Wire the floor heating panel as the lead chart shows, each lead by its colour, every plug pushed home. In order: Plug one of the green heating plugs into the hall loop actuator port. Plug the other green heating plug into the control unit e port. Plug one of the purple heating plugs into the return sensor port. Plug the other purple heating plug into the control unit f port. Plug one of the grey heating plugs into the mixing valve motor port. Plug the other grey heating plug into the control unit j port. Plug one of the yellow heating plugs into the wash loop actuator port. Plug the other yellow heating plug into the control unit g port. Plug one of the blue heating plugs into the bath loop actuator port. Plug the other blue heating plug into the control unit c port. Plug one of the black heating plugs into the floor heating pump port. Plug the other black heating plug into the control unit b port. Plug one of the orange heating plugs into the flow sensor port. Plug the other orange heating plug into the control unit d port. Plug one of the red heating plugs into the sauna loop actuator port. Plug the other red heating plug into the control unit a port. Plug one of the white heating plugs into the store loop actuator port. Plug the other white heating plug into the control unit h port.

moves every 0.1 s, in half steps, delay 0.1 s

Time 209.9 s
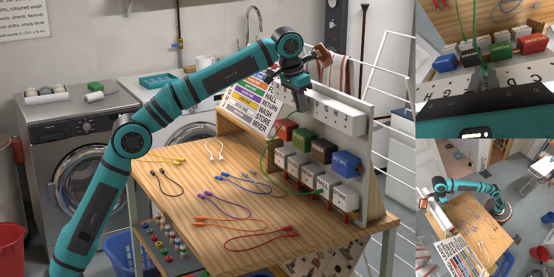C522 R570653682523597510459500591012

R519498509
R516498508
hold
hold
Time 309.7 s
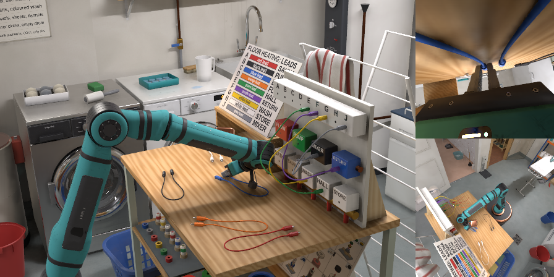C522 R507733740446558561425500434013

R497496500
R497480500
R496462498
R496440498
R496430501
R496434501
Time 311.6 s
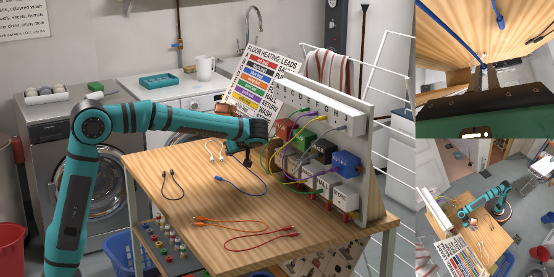C522 R513711741466562571409499458013

R544456485495578496500
R541464478498578497500
R540474473499580498500
R537484466500580497500
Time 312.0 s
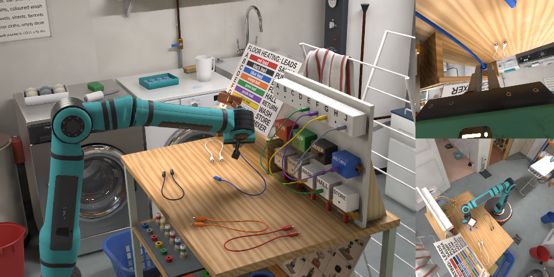C522 R521704739501565576400499502013

R533494456500580497500
R531504448502580496500
R531512440504578495500
R529524434504578492500
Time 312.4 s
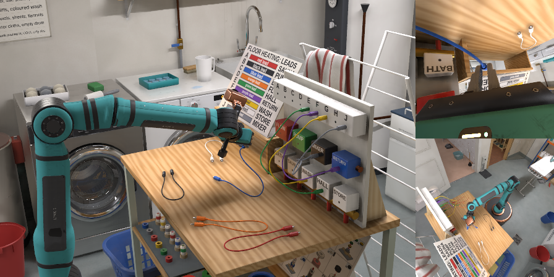C522 R526702734531564570409499542013

R528534433504576492500
R538540440504568492500
R553542454504560492500
R568538478502544493500
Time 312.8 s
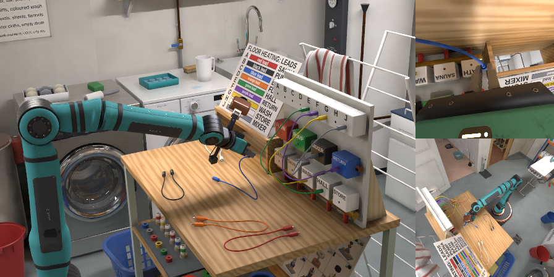C522 R532708722564561547441499581013

R577532500501528494500
R572524517499514496500
R558514522
R535506517
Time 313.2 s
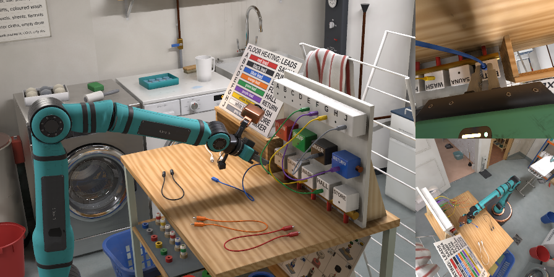C522 R543713719573559535458500591013

hold
hold
hold
hold
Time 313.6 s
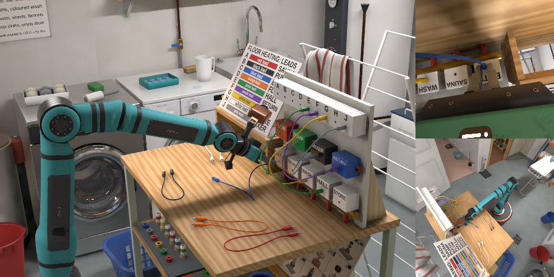C522 R550715722574558533459500591013

R500498503
R502498506
R507498510
R513498511
R517498513
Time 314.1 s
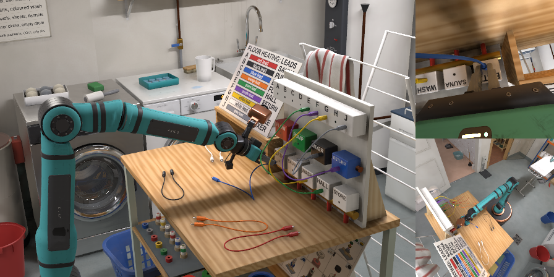C522 R550715723574558533459500591013

R518496511
R519496513502500499500
R519496513
R517496510
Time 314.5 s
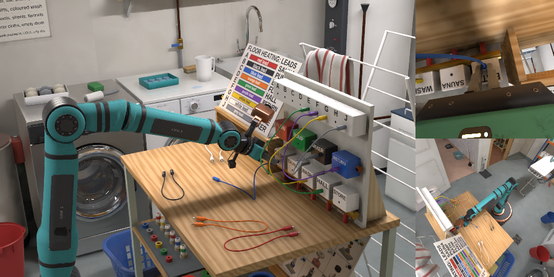C522 R553715724574559533459500591013

R510496507
hold
hold
hold
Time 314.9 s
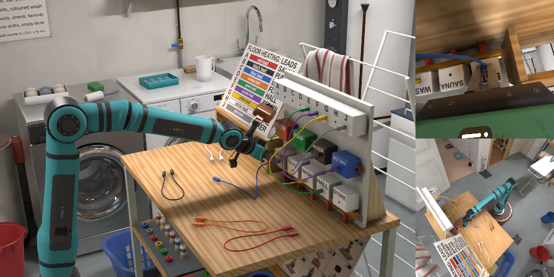C522 R554715724574559533459500591013

R506496505
R502498503502500496516
R501498504
hold
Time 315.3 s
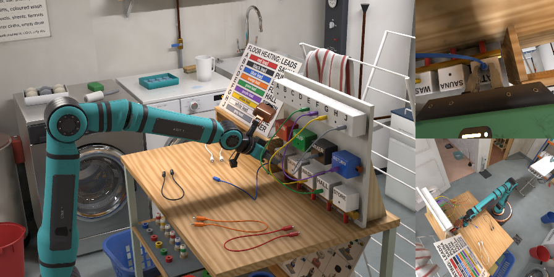C522 R554715725574559533459500591029

hold
R492492496
R480486490
R463478483
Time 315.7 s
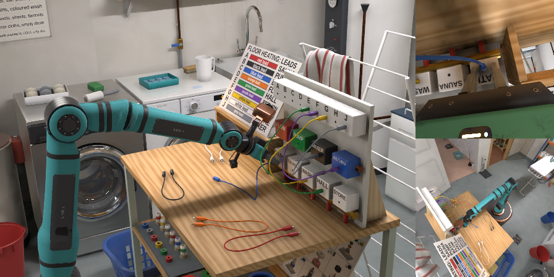C522 R554715725574558533459500591029

R437462474500496503500
R419448475498488507500
R423444490492470513500
R433446510487454517500
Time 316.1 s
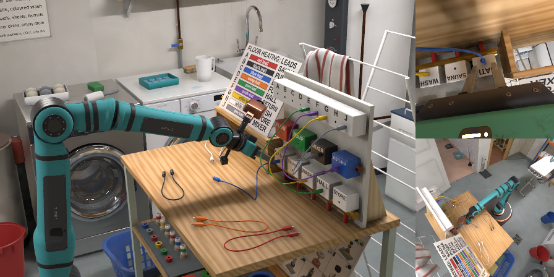C522 R543709721572560536456500590029

R442462523486440518500
R443476527487430517500
R441492524488426514500
R441502521488424511500
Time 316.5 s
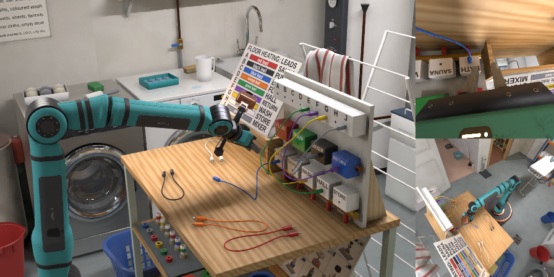C522 R533703725550570551428501569029

R441512518489422508500
R441520518490422507500
R441526514490422507500
R439532512491422504500
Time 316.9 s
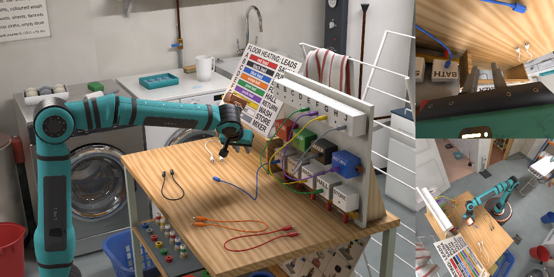C522 R523706728521575563405501530029

R437538509490424503500
R437538509491424501500
R437542509491424501500
R439546508493424500500
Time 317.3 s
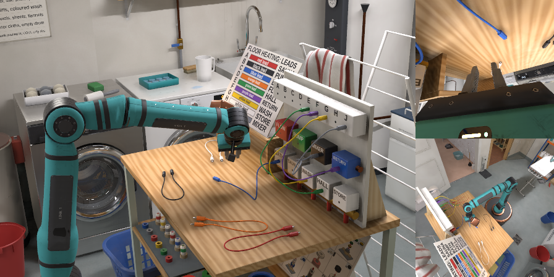C522 R513712730492579561401501486029

R442548505493426500500
R447548502493432500500
R456540500496444501500
R467530499496458501500
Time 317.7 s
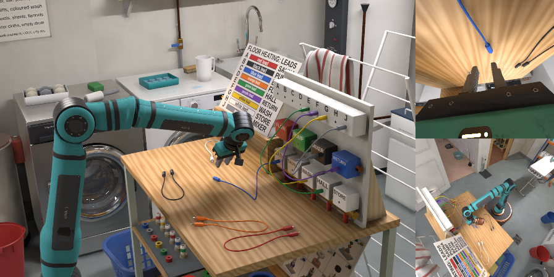C522 R504719731472581551413501450029

R479518498498474501500
hold
hold
hold
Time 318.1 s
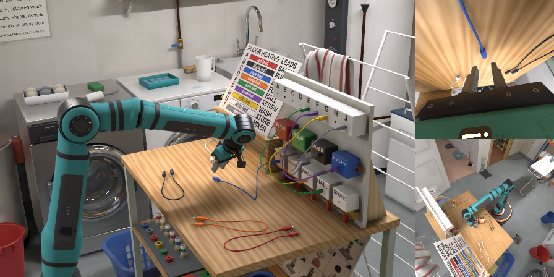C522 R500723730462582544425500434029

hold
R495522504502502503500
R494546505506502505500
R494562505
R494556502505500504500
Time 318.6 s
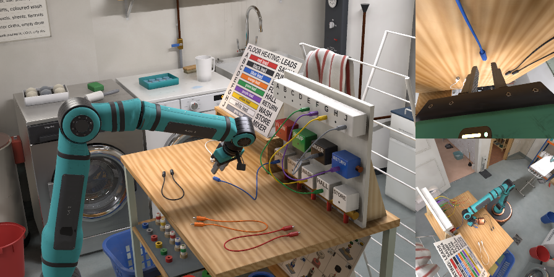C522 R500727731461580545424500434029

R496536501
hold
hold
R497502500499500498471
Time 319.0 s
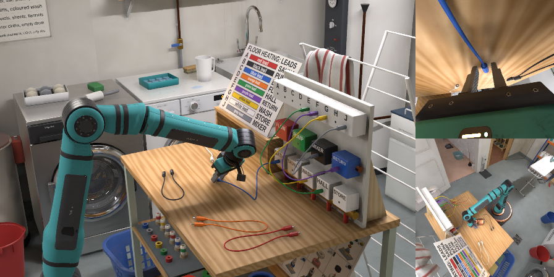C522 R499734731460579547425500434029

hold
R498502501
hold
R500500503500500500500
